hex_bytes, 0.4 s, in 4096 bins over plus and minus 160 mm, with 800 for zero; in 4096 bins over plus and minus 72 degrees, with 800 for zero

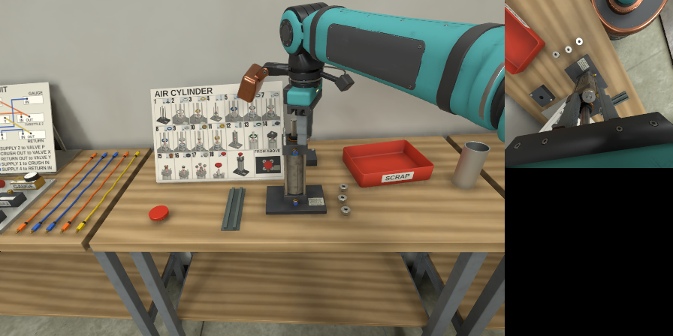R 94 318 596, 0 100 -1, -41 -1 -91, 33. Base. Camera 539, -5 56 83, 100 9 0

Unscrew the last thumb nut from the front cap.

8158167E27FE7FBB29A5E800800800
